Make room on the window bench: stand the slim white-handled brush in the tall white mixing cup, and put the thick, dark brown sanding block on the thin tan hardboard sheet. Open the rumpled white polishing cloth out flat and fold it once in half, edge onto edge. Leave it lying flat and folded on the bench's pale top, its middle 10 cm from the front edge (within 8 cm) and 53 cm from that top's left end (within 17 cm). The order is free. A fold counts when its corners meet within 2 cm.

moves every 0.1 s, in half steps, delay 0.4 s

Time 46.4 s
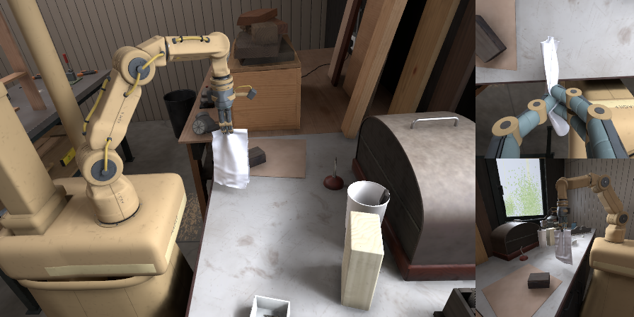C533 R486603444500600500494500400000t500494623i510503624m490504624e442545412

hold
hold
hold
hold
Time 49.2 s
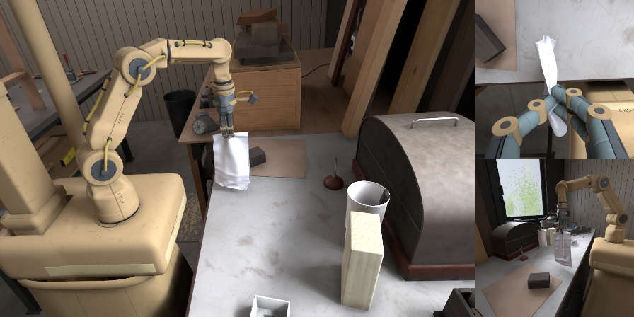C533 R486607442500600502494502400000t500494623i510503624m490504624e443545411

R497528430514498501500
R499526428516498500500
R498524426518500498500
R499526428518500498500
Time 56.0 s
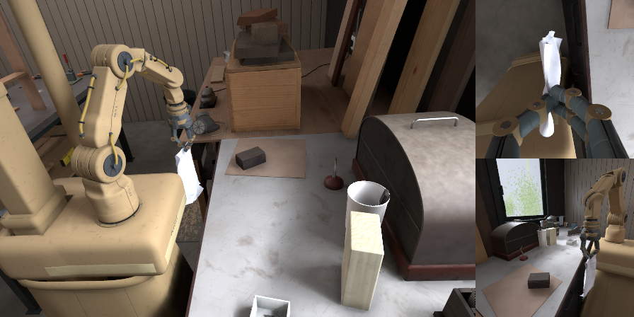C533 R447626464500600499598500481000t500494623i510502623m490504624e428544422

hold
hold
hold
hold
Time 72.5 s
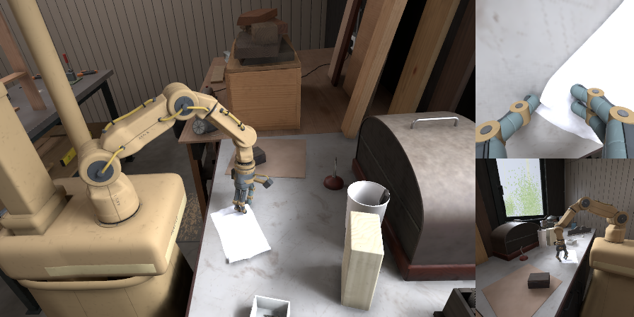C533 R494661425494599489451488414027t500479623i510520624m490520624e462568415

Rt500506500i500494500m500494500
Rt500506500i500494500m500494500
Rt500506500i500494500m500494500
Rt500506499i500494499m500494499
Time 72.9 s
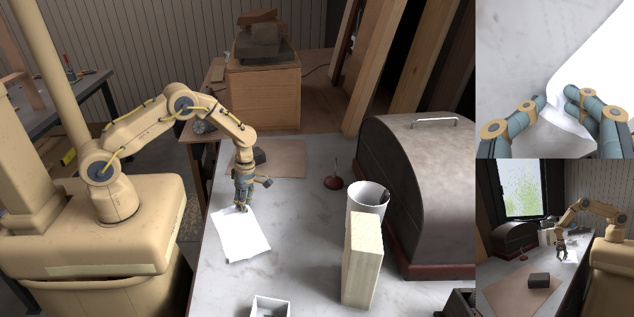C533 R494661425494599489451488414015t500485623i510514624m490515624e462568415

Rt500506499i500494499m500494499
Rt500505500i500494500m500494500
Rt500505500i500494500m500494500
Rt500503499i500498499m500498499
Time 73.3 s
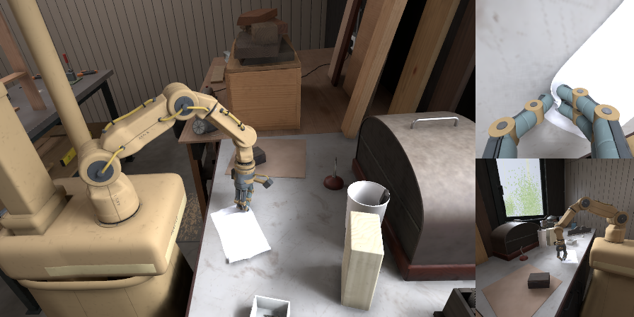C533 R494661425494599489451488414002t500492623i510508624m490508624e462568415

Rt500507497i500494497m500494497
Ri500493497
hold
hold
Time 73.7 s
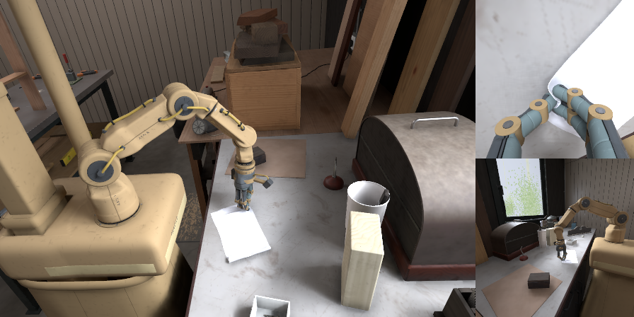C533 R494661425494599489451488414000t500495624i510504625m490504625e462568415

R496496500
R492494505
R491496507
R488498505
R486500503
R488500503
R492500503
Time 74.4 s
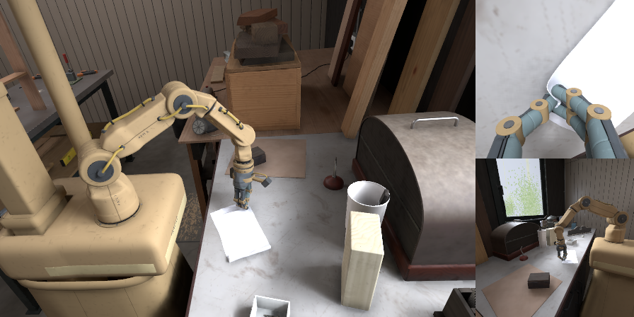C533 R492660427494599489451488414000t500496623i510504624m490503624e462567415

hold
hold
hold
R502498502
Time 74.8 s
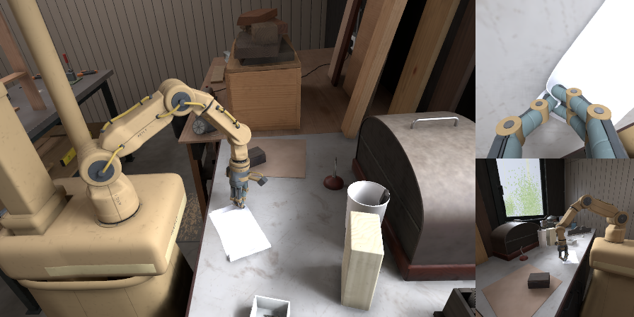C533 R490660428494599489451488414000t500496623i510504624m490503624e460566416

R503498508
R503500510
R505500508
R504500504
hold
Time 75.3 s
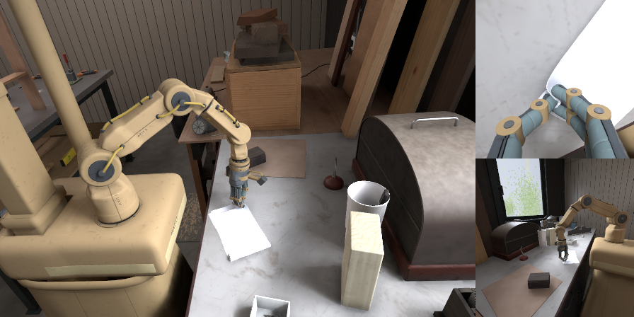C533 R490660429494599489451488414000t500496623i510504624m490503624e460566416

R500500500
hold
Rm500495498
Rt500502498i500498498m500499499
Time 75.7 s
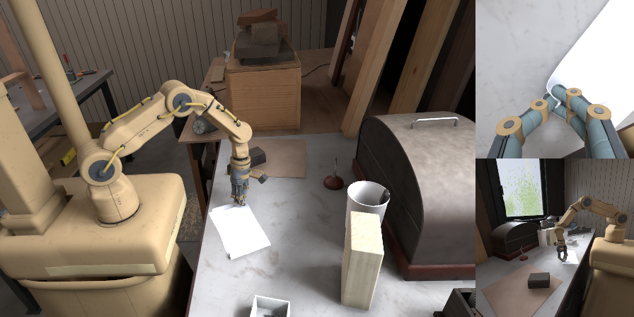C533 R491660430494599489451488414000t500496623i510504624m490503624e461567417

Rt500494499i500506499m500506500
Rt500489499i500511499m500511499
Rt500488499i500512499m500512499
Rt500492500i500508500m500508500
Rt500497500
Ri500501500
hold
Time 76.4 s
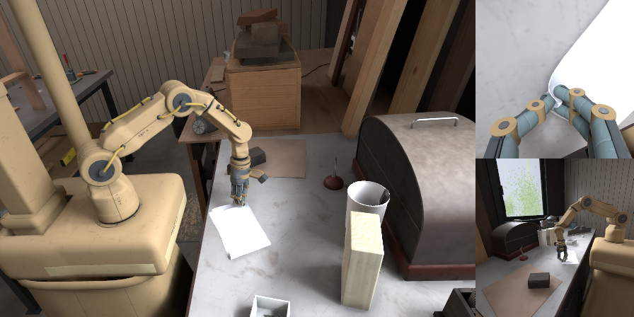C533 R491660431494599489451488414002t500491622i510508623m490507623e461567417

R500498498
hold
R502500502508500495500
R503502508517500490500
R503502514519500490500
R504502520519500490500
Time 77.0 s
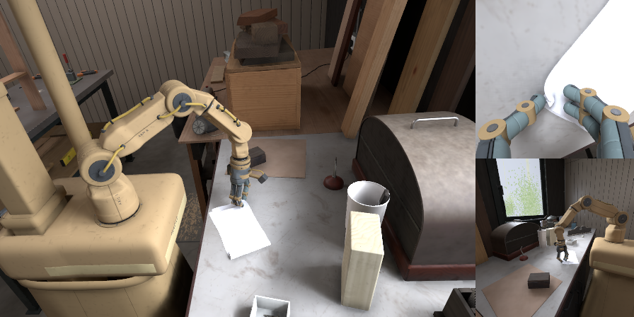C533 R491660431494599489451488414017t500484622i510515623m490515623e460567417

R507500525511500493500
R507498529504500498500
R507500531
R507496529
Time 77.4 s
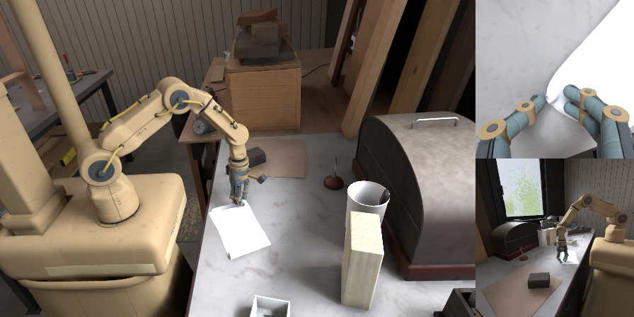C533 R492660434500600501450501413017t500484622i510515623m490515623e460564416

R507474527502498500500
R501456526500490500500
R491448533498474500500
R484450544498456500500
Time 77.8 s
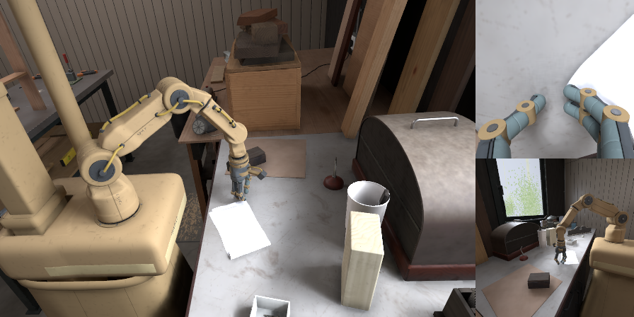C533 R493660440503600504450505413017t500484622i510515623m490515623e459566418

R479454548498448500500
R477460547498446502500
R476462545498444502500
R476462545498444500500
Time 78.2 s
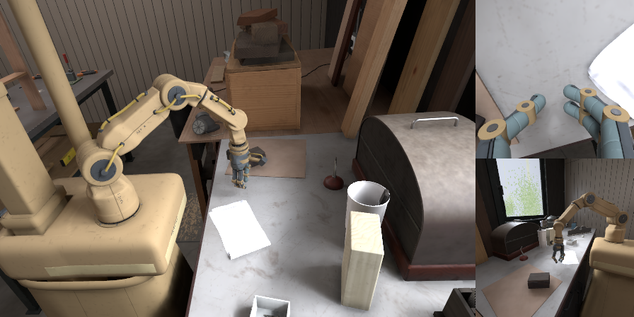C533 R493651448502600503464504407017t500484622i510515623m490515623e455562422

R478462542498448500500
R480466538498452502500
R483474532498460502500
R488482521500472500500
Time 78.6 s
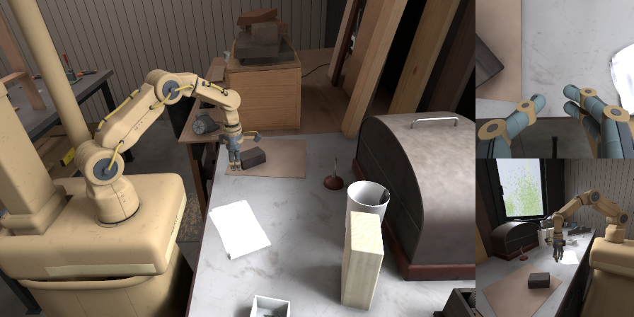C533 R487641459501600501506501400017t500484622i510515623m490515623e451561426

R493490511502486500500
hold
R502500498500500502500
hold
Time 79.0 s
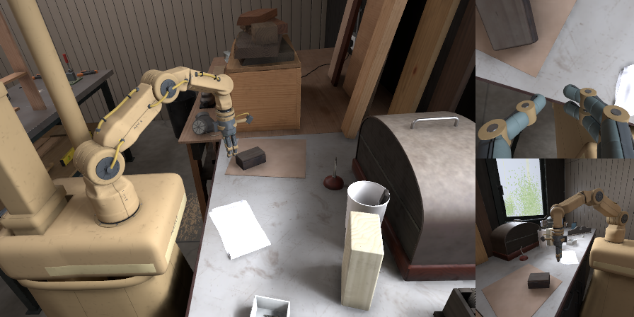C533 R483635468500600499539499408017t500484622i510515623m490515623e448563430

R502500496500500500500
hold
hold
hold
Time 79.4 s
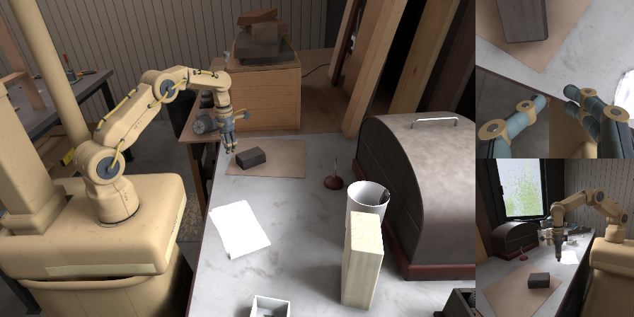C533 R482634469500600500542500409017t500484622i510515623m490515623e448563430

hold
hold
hold
hold
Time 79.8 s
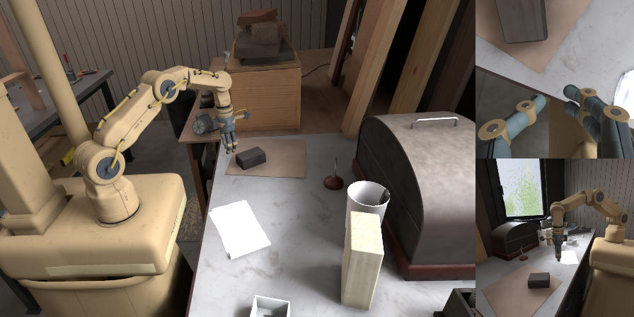C533 R483634469500600500542500409017t500484622i510515623m490515623e448563430

hold
hold
hold
hold
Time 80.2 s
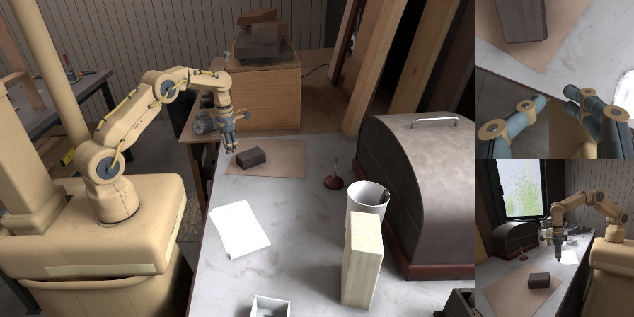C533 R483634469500600500542500409017t500484622i510515623m490515623e448563430

hold
hold
hold
hold
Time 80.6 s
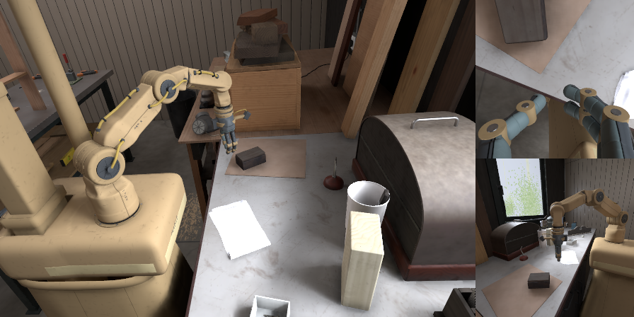C533 R483634469500600500542500409017t500484622i510515623m490515623e448563430

done
